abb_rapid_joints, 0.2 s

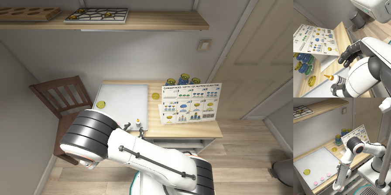R joints -77 49 115 -75 98 -129, 356 237 99, 93 -28 -24, -34 -91 -24, 65, tips 21 23 177, 34 110 178, 9 110 178, -14 57 94, -30 55 85. Torso joints 586. Base. Head 0 50. Camera 17 159 828, 64 0 -77, 0 -100 0
MoveAbsJ [-77.1,48.8,114.8,-74.8,98.0,-129.3], vmax, fine, tool0;
g_MoveTo 65.1;
Set_thumb [21.3,23.3,176.7];
Set_index [33.7,109.6,178.3];
Set_middle [9.0,109.8,178.1];
Set_ring [-14.1,57.1,94.1];
Set_little [-30.2,55.4,85.1];
Set_torso [586.4];
Set_base [0.0,0.0,0.0];
Set_head [-0.1,50.5];

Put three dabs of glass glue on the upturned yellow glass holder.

MoveAbsJ [-78.3,49.0,117.3,-76.5,97.2,-134.3], vmax, fine, tool0;
g_MoveTo 65.2;
Set_thumb [21.3,23.8,176.6];
Set_index [34.4,109.7,178.2];
Set_middle [9.0,109.3,177.8];
Set_ring [-14.2,57.3,93.7];
Set_little [-29.5,55.8,84.8];
Set_base [0.1,0.0,0.0];
